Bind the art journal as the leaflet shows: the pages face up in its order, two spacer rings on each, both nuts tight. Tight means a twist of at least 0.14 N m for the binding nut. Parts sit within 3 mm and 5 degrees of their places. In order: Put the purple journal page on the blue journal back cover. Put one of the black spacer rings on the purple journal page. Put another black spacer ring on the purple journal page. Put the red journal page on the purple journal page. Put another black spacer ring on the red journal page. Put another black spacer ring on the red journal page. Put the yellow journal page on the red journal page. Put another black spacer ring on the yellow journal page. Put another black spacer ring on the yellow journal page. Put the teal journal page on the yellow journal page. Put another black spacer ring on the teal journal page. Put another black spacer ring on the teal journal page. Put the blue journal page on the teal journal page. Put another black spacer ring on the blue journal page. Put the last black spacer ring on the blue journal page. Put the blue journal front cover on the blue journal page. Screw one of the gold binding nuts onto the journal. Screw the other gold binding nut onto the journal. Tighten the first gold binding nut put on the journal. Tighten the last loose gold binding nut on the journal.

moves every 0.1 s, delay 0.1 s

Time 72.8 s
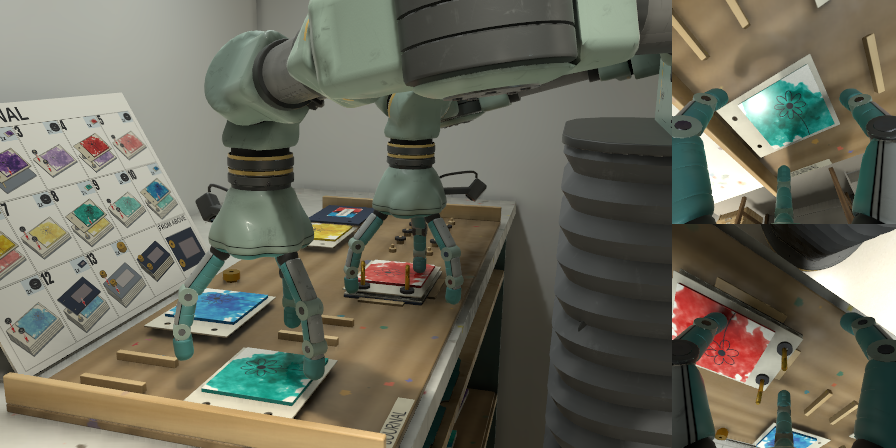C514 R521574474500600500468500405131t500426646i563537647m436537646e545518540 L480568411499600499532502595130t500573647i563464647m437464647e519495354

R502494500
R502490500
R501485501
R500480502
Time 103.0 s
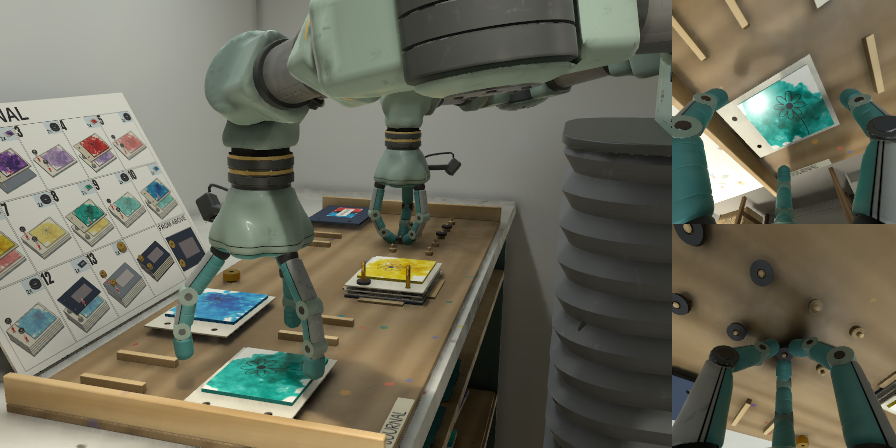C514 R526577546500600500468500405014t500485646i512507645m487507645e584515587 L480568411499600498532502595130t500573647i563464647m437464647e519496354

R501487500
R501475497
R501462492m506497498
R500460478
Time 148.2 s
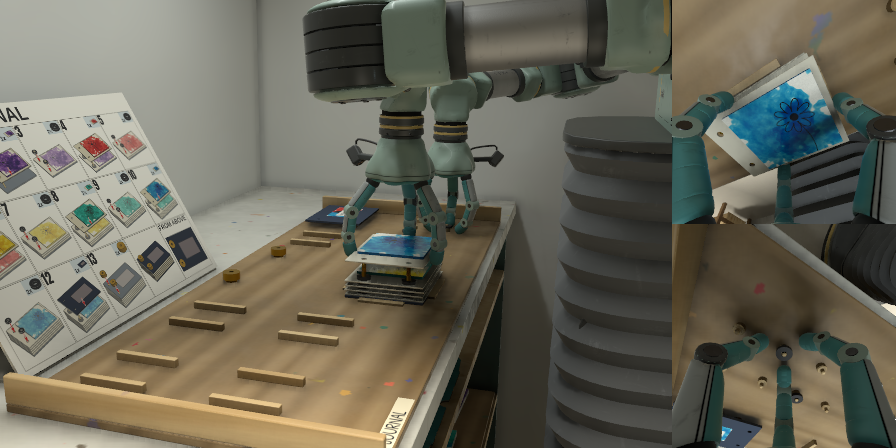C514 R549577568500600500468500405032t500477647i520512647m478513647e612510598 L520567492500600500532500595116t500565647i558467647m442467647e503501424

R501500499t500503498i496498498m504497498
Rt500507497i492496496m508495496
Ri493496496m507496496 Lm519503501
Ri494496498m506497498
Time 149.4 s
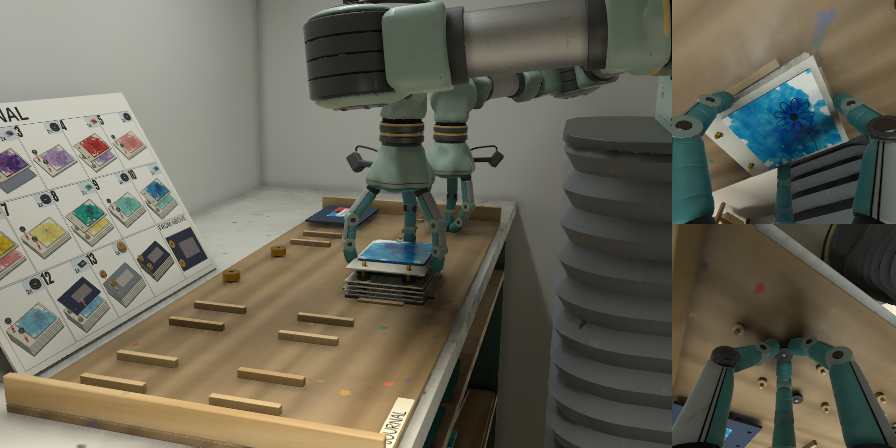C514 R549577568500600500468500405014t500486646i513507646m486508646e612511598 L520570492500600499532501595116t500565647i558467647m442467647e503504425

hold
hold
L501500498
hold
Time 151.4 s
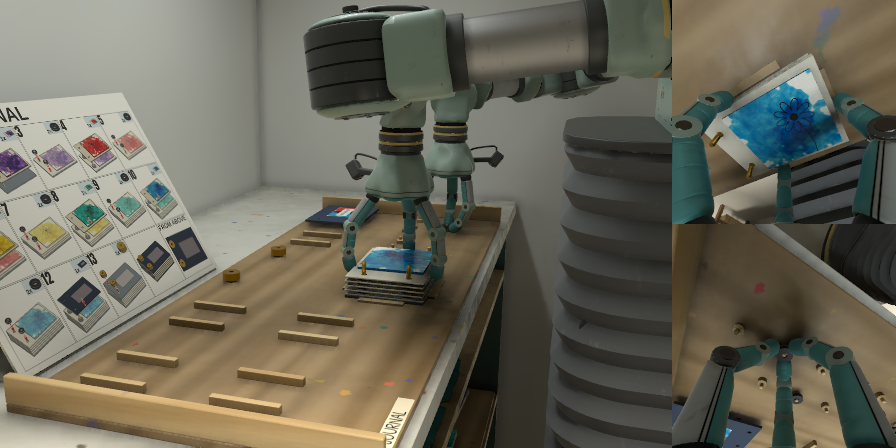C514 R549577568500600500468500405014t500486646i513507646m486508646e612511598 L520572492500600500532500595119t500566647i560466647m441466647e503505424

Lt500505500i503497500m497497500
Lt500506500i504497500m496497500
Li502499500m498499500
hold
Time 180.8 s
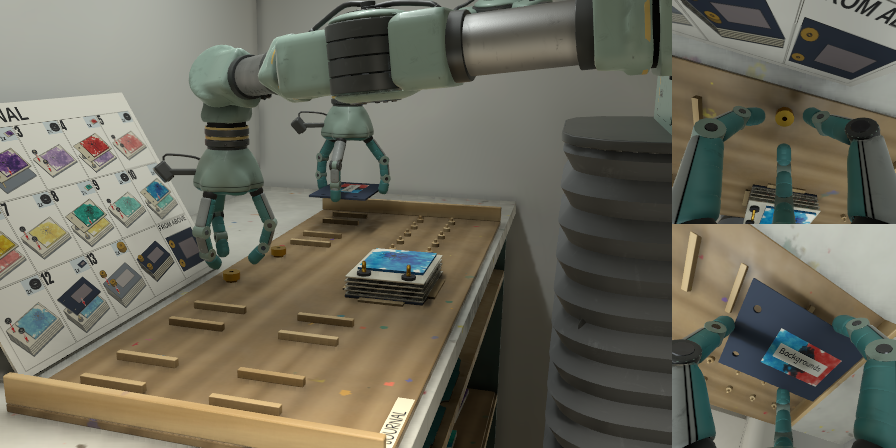C514 R505562571499600499532501595117t500434647i558532647m442532647e573488584 L461570495500600500454500589048t500532647i527484647m472484647e508503442

R512498432
R512498433i483495501m517495502
R512498433
R512499433
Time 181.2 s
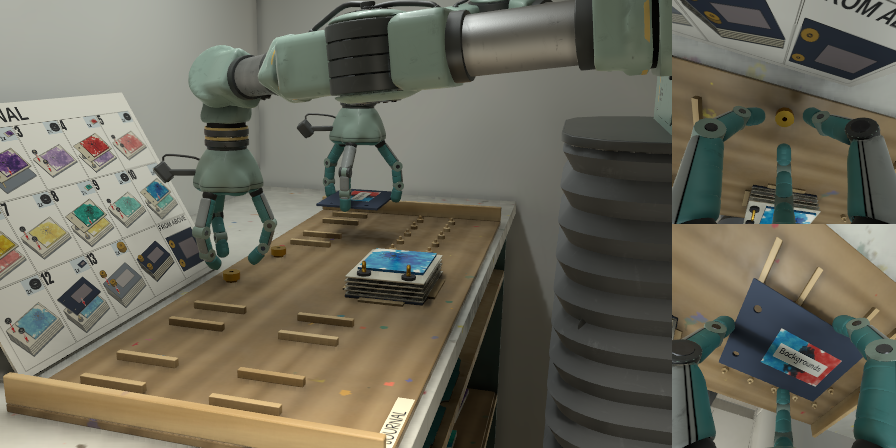C514 R508561547500600499532501595117t500434648i557532647m441533647e570487581 L461571495500600500454500589048t500532647i527484647m472484647e509503442

R513499433
R514498433
R513498433500500500500
R513498433
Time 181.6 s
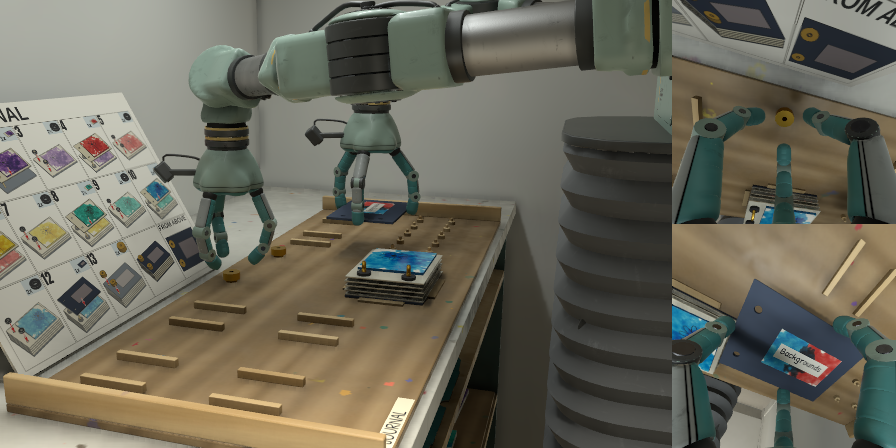C514 R513561523500600499532501595116t500435648i557532647m441533647e561488573 L461571495500600500454500589048t500532647i527484647m472484647e509503442

R512498433
R512498434
R511501436
R510504442
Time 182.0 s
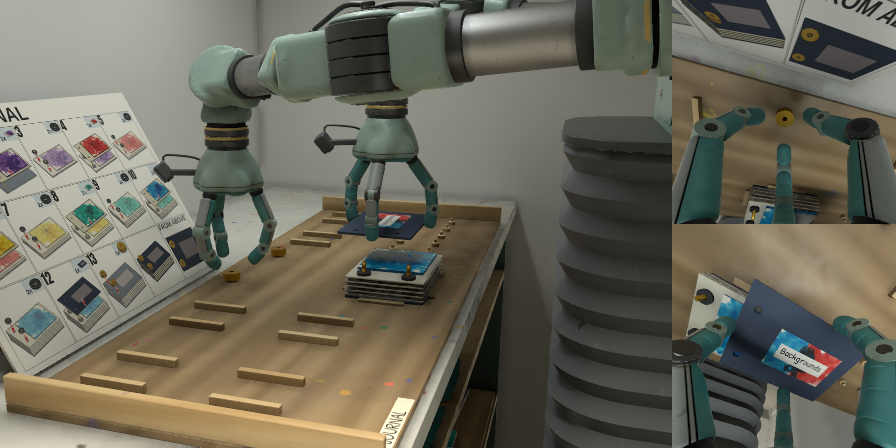C514 R516561500500600499532501595116t500435648i557532647m441533647e551489560 L461571495500600500454500589048t500532647i527484647m472484647e509503442

R508508457
R505510473500500500500i483494501m519495501e488513479
R503507488t500504500i482494501e495511489
R502503496e498508496
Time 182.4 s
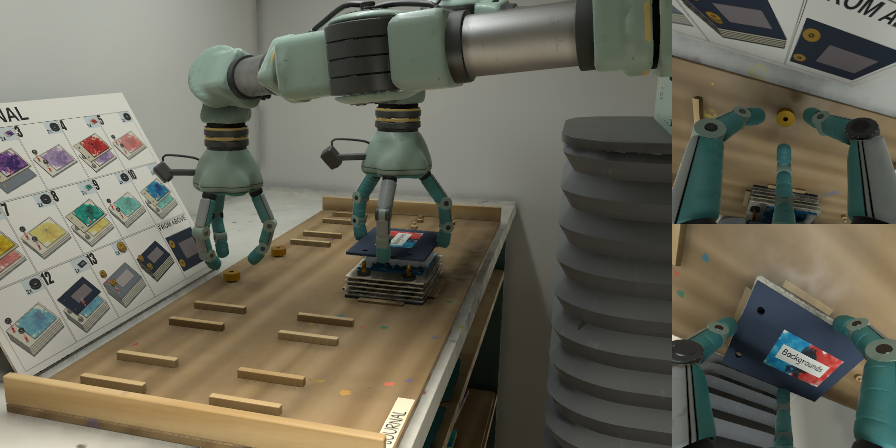C514 R518565487500600499532501595115t500437648i557532647m442533647e546493551 L461571495500600500454500589048t500532647i527484647m472484647e509503442

hold
Ri482495501m519496501
hold
hold
Rt500503501i482496501m518496501
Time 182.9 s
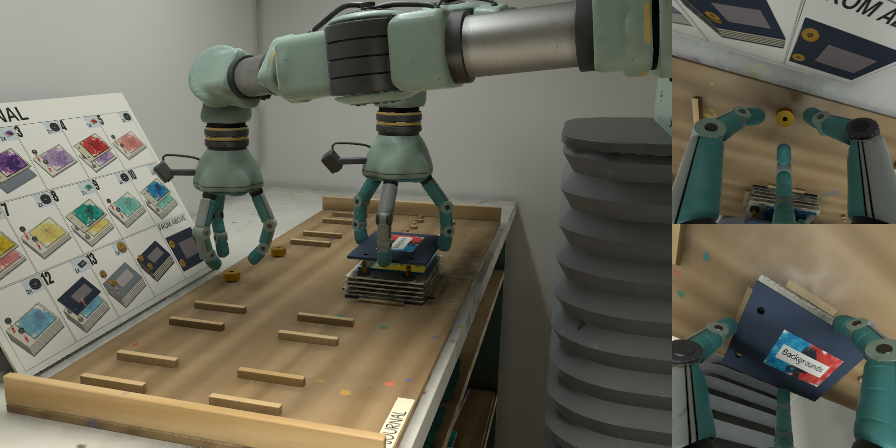C514 R518565487500600499532501595115t500437648i558532647m442533647e546493551 L461571495500600500454500589048t500532647i527484647m472484647e509503442

R501499501
hold
hold
R501499500
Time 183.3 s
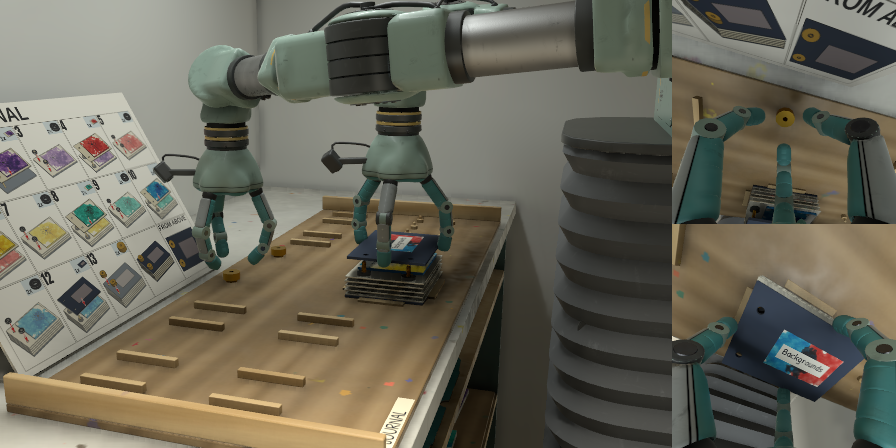C514 R518565488500600499532501595115t500437648i557532647m442533647e546493551 L461571495500600500454500589048t500532647i527484647m472484647e508503442

hold
Rt500503500
hold
R500499499 L503502499t500498499i498501499m502501499
R500500497501499500500t500502500i481497501 L503508499t500495499i493504498m507504498
R499501496m519497501 L503513499t500499500i499501500m502501500
R500502497 L503515499t500496499i495503498m506503498
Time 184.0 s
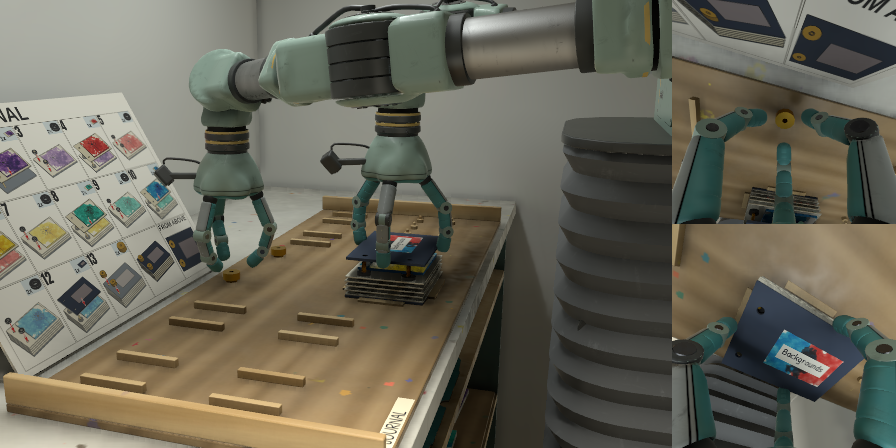C514 R518566487500600500531500595115t500436648i557532647m442533647e545493550 L461573495500600500454500589040t500529646i524486646m476486646e509504443

L503512499t500499501i501500501m500500501
L503506499t500497499i497502499m504502499
Lt500500501i502499502m498499502
L503499499i501499501m498499501
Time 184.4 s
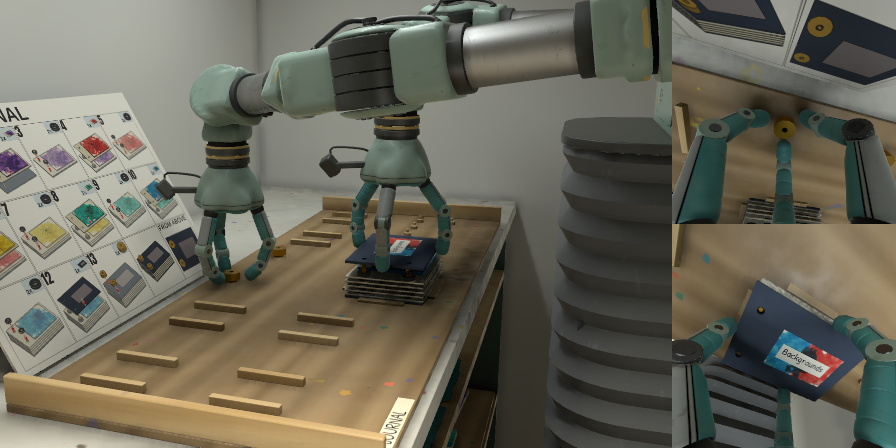C514 R518566487500600500531500595115t500436648i557532647m442533647e545494550 L461577495500600500454500589036t500527646i523487646m478487646e510506444

Lt500501501
Ri481497501
Rt500501500 Lt500495500i496502500m505503500
Lm505503500
Lt500495500i496503500m505503500
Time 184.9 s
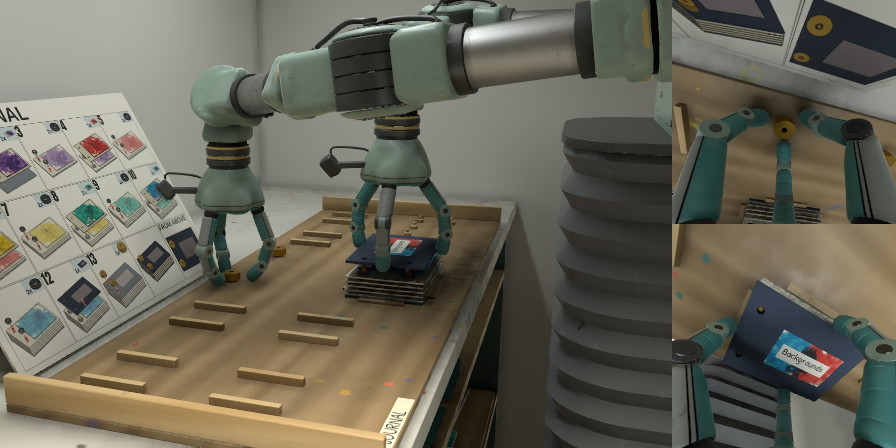C514 R518566487500600500531500595115t500436648i557532647m442533647e545494550 L461577495500600500454500589035t500525647i522487647m478487647e510507444

Lt500495500i496503500m505503500
Lt500495500i496503500m505503500
Lt500495500i496502500m505503500
Lt500495500i495502500m505503500
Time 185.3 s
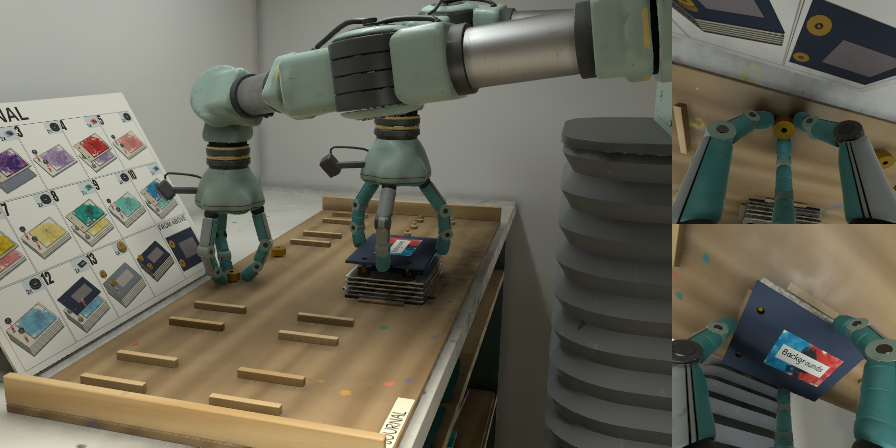C514 R518566487500600500531500595115t500436648i557532647m442533647e545494550 L461577495500600500454500589023t500519647i518490647m484490647e510507444

Lt500499499i498501499m502501499
Lt500496498i494503497m506504497
Lt500494497i493504496m508505495
hold
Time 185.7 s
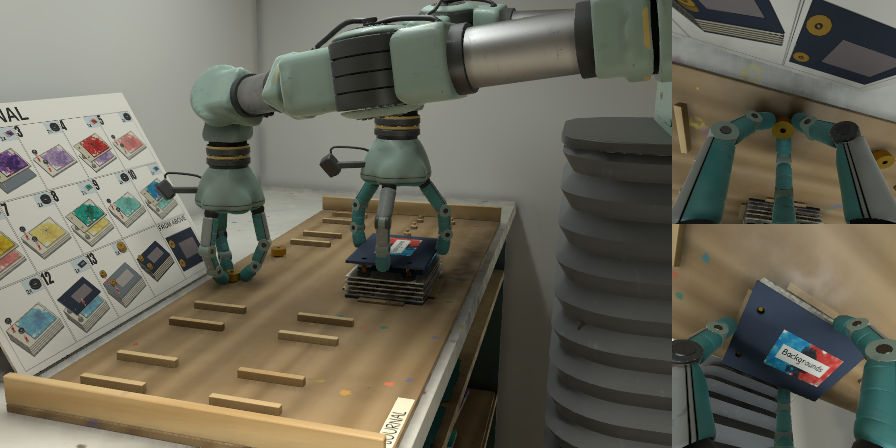C514 R518566487500600500531500595115t500436648i557532647m442533647e545494550 L461577495500600500454500589020t500518647i516491647m485491647e510507444

Lm507504496
hold
hold
R500498499
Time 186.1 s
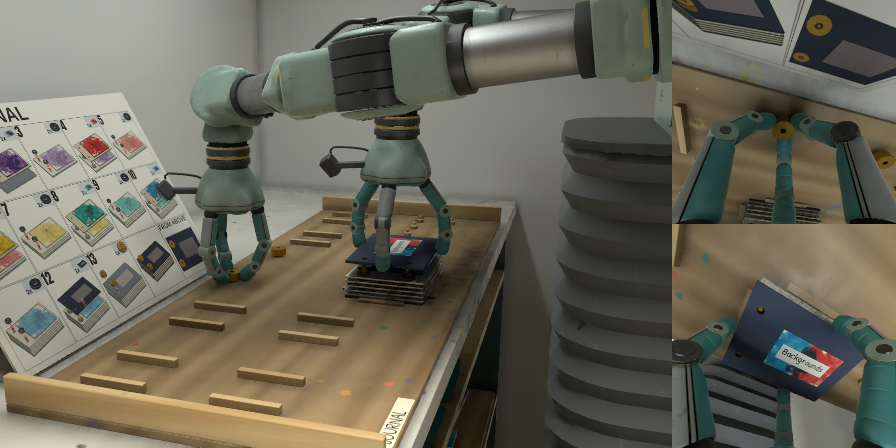C514 R518566487500600500531500595115t500436648i557532647m442533647e545494550 L461577495500600500454500589020t500518647i516491646m485492646e510507444

hold
R500500499
R501502500
hold
hold
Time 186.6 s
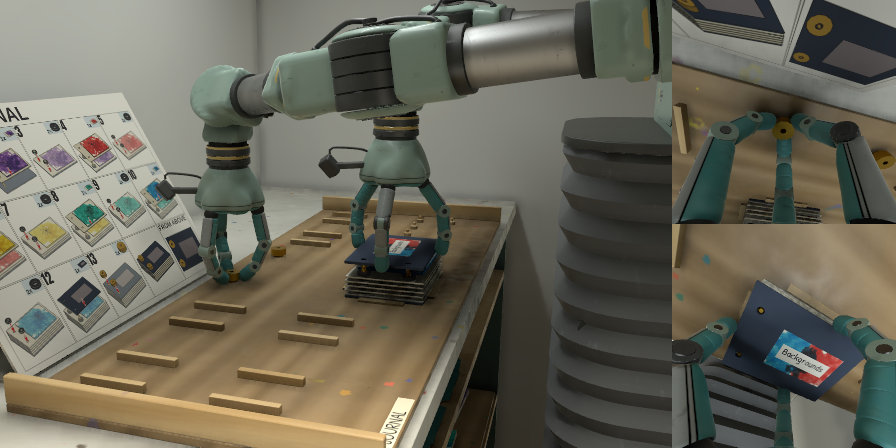C514 R517567487500600500531500595115t500436648i557532647m442533647e545494550 L461577495500600500454500589020t500518647i516491646m485492646e510507444

hold
R501502499
R502504499
R502506500
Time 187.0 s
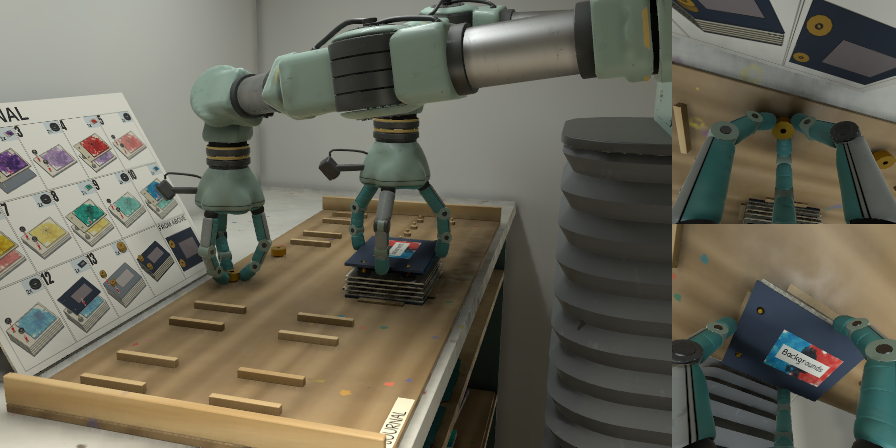C514 R518568487500600500531500595115t500436648i557532647m442533647e545495549 L461577495500600500454500589020t500518647i516491646m485492646e510507444

R501505500
R501503500
R501501500
hold
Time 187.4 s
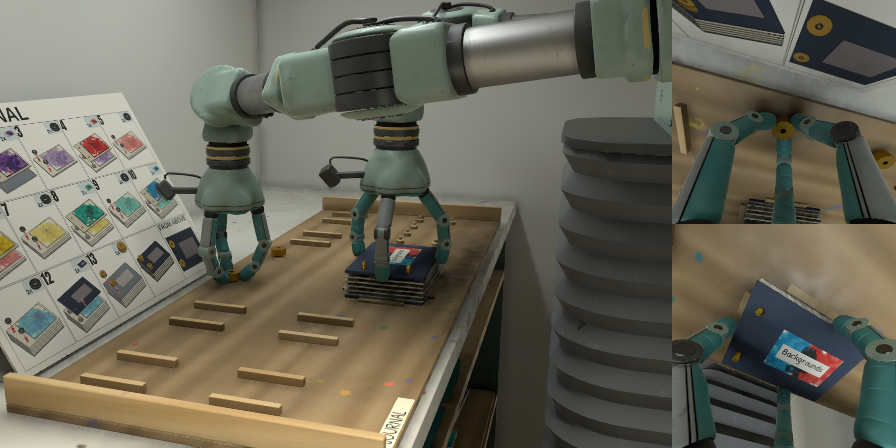C514 R518570487500600500531500595115t500436648i557532647m442533647e545496549 L461577495500600500454500589020t500518647i516491646m485492646e510507444

hold
R501499499
hold
hold
hold
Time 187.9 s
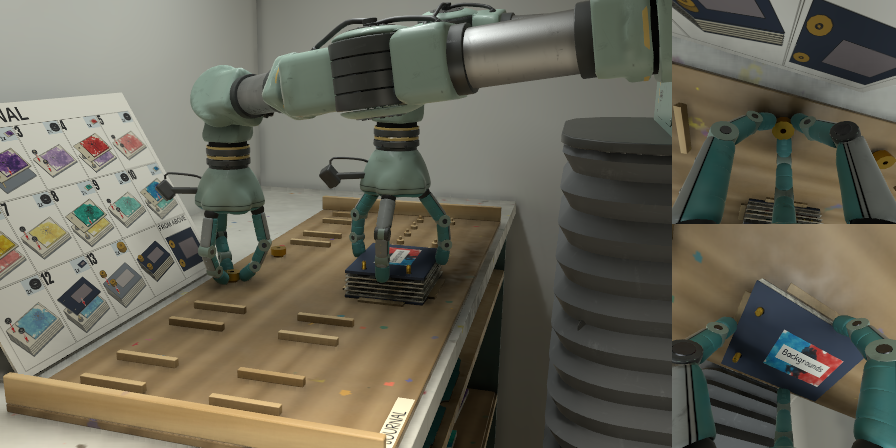C514 R518570487500600500531500595115t500436648i557532647m442533647e545496549 L461577495500600500454500589020t500518647i516491646m485492646e510507444

hold
Ri484495501m515495501
Rt500501500i492499501m508499501
Rt500499500i500501500m500501500
Rt500498500i502501500m499501500 Li494504497m507503497
Rt500497500i502502500m498502500
Rt500496500i503502500m497502500
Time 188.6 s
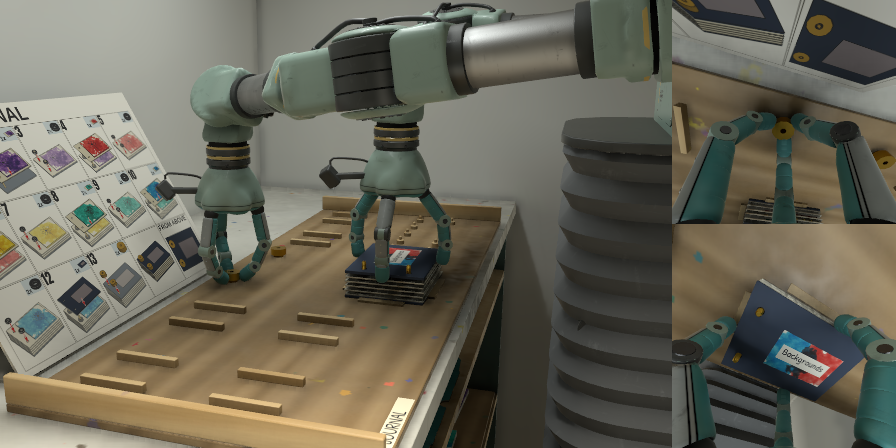C514 R518570487500600500531500595119t500435648i560533647m440534647e545496549 L461577495500600500454500589020t500518647i516491646m485491646e510507444

Rt500494500i504503500m496503500 Li493503497m507504497
Rt500494499m498502500
Ri502502500
hold
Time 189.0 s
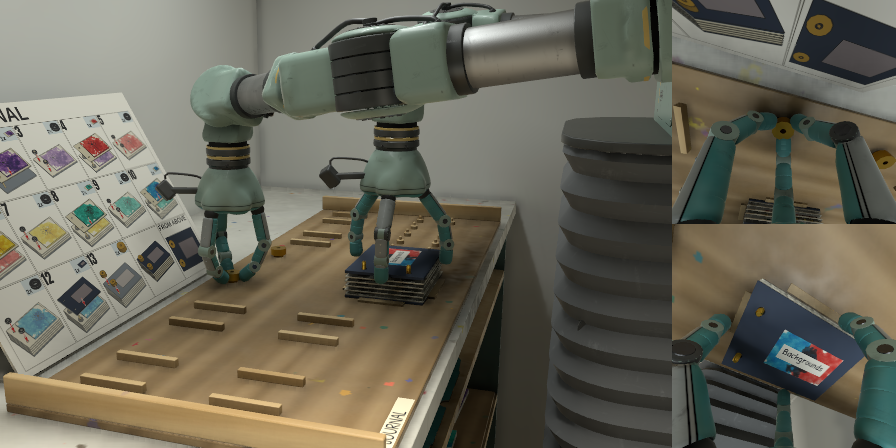C514 R518570487500600500531500595130t500428647i563536647m436537647e545496549 L461577495500600500454500589019t500517646i516492646m485491647e510507444

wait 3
R501498500
hold
R501493500
R501488500
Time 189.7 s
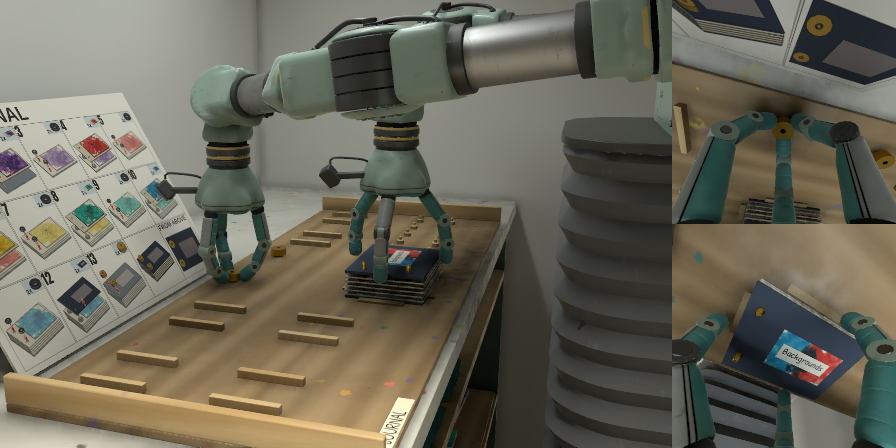C514 R518569487500600500531500595131t500427647i564537647m437537647e545496549 L461577495500600500454500589019t500517646i516492646m485491647e510507444

R501483499
R501481499
R501485499
R501491500 Li493502497m508506496
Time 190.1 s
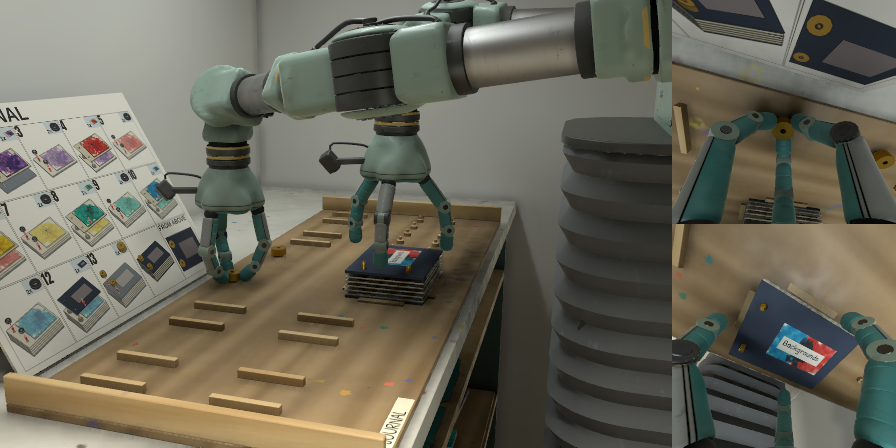C514 R518564487500600500531500595131t500427647i564537647m437537647e545492550 L461577495500600500454500589019t500517646i516492646m485491647e510507444

hold
hold
hold
hold
R495496505t500510500i493496500m506496500
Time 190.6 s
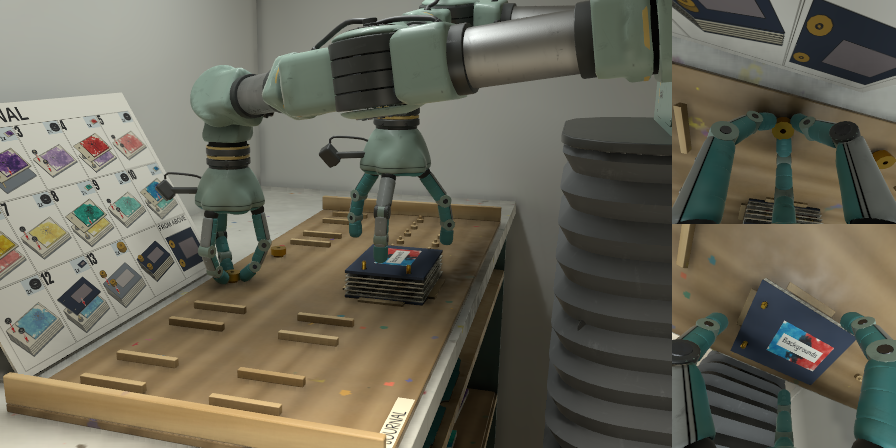C514 R518563487500600500531500595131t500427647i564537647m437537647e545491550 L461577495500600500454500589019t500517646i516491646m485491647e510507444

R488494512t500513500i490494500m509494500
R476494524i490495500m509494500
R467496533t500506500i490495500m509495500
R459497539i490494500m510495500
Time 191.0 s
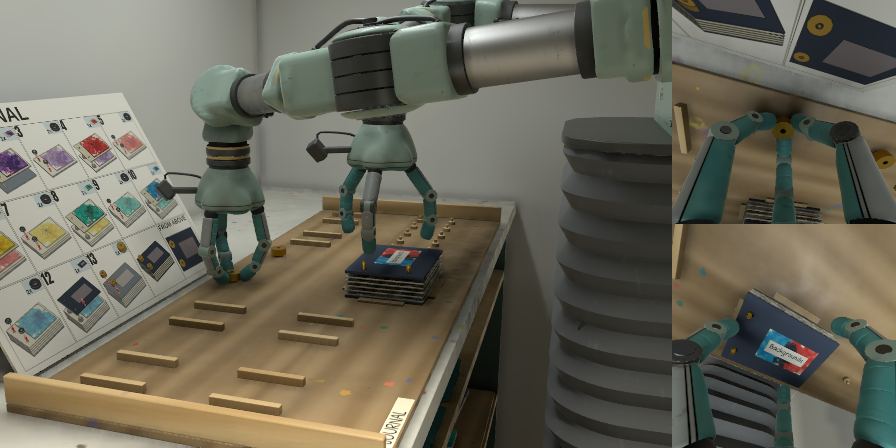C514 R510562494500600500531500595106t500440647i553531647m447530647e547490552 L461577495500600500454500589019t500517646i516491646m485491647e510507444

R456498542t500503500i490494500m510495500
R455499543t500505500i490494500m510495500
R455500543t500508500i490494500m510494500
R455499542t500509500i490494500m510494500
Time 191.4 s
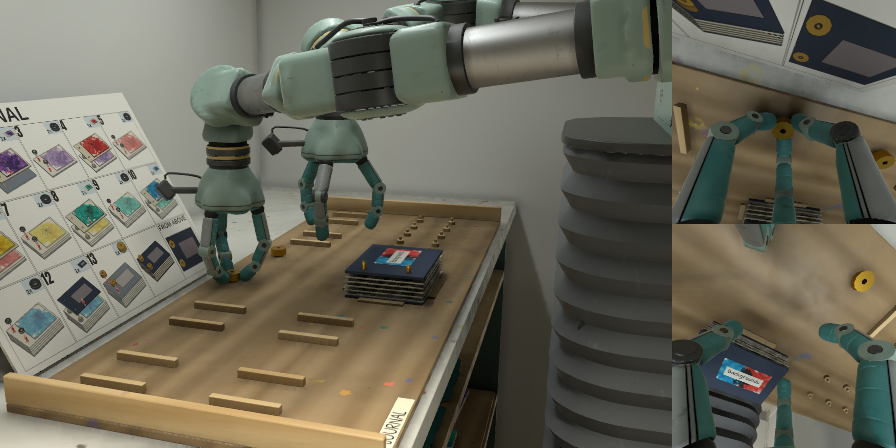C514 R493562510500600500531500595084t500445647i541523647m459524647e547489553 L461577495500600500454500589019t500517646i516491646m485491647e510507444

R456501541t500508500i490494500m510494500 L502498499
R460508538t500509500i490494500m511494500
R466517534t500512500i495497500m505497500 Lm509504496
R478522523t500512500i496498500m505497500
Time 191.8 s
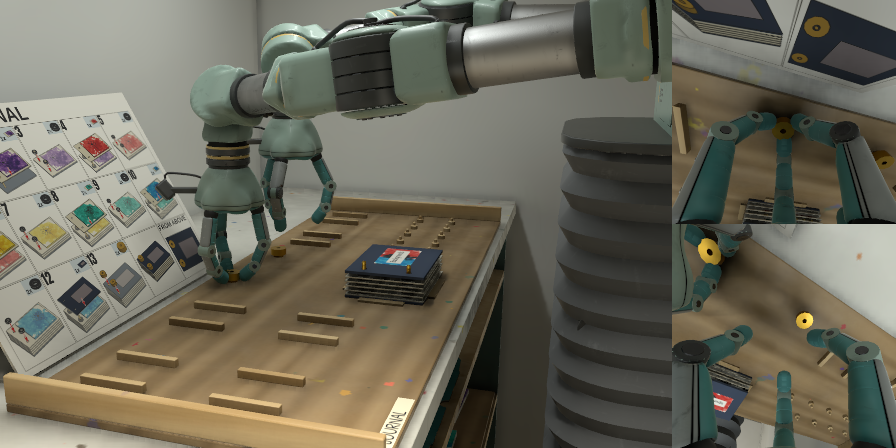C514 R478565524501600499531500595059t500457647i530517647m470518647e544492547 L461577495500600500454500589019t500517646i516491646m485491647e510507444

R489521512t500502499m503498499
R497513503t500503499i492496498m508495498
Rt500504500i499500500m501499500
Rt500504500i497498499m503498499
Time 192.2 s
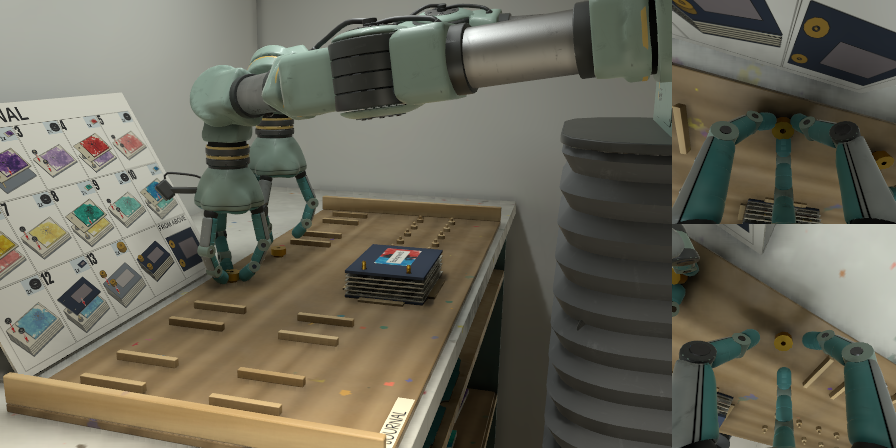C514 R475571527500600500531500595047t500464646i525515646m475514646e543497544 L461577495500600500454500589019t500517646i516491646m485491647e510507444

Rt500508499i493496498m507496498 L503498498
Rt500501500i501500500m499500500 L503495498
Rt500501500i504502501m496502501 L503492498
L503488498
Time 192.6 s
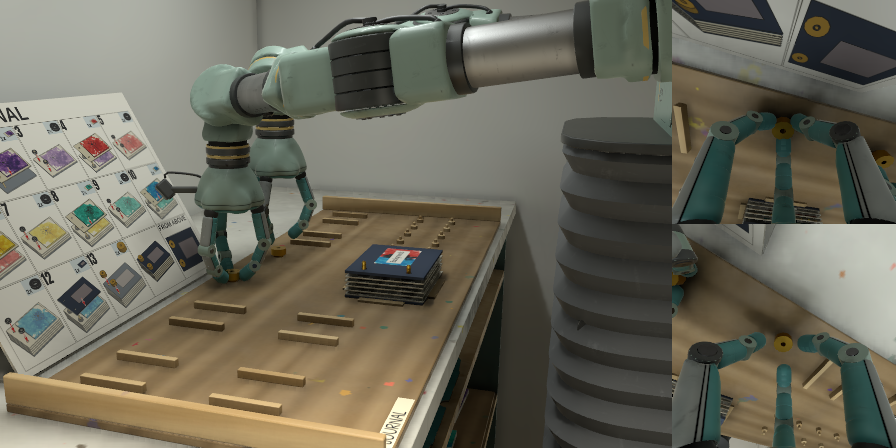C514 R475571527500600500531500595043t500468646i525514646m476514646e543497544 L461576495500600500454500589019t500517646i516491646m485491647e510506444

L503486499
L503482498
L504478498500499500500
L507474497500496500500
